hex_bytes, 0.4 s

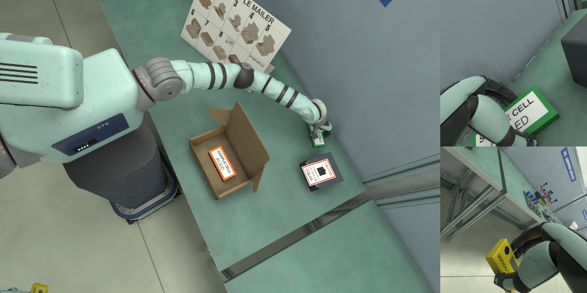R -391 832 -155, 9 99 -14, 97 -12 -20, 35, tips 13 16 104, 18 63 105, 3 63 106. L 539 957 399, 3 99 -17, -99 0 -17, 54, tips 13 -5 105, 18 -72 105, 3 -72 105. Base. Camera 971, 12 94 33, 99 -12 0

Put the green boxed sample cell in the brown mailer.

800800800800800800C0980080080080080080080080080080D8127F08008008008E480C6EB7D97F38AA7E580185B7F0800800800
